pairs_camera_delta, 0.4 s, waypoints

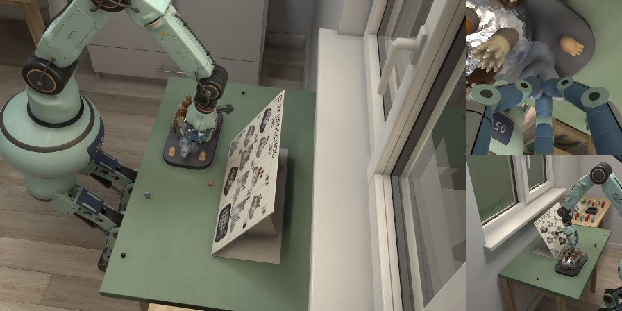R -120 -58 1466, -26 55 79, -11 80 -59, 4, tips 0 -13 146, 7 4 146, -8 4 145. Base. Camera 1210, 2 -63 -78

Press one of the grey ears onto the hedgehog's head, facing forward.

position x=+0 y=+0 z=+0 rotation rx=-0.2 ry=+0.0 rz=-0.2 grip=+17 thumb thumb_x=+0 thumb_y=-8 thumb_z=+0 index index_x=+10 index_y=+6 index_z=+0 middle middle_x=-8 middle_y=+4 middle_z=+1 | base forward=+0 left=+0 turn_left=+0.0
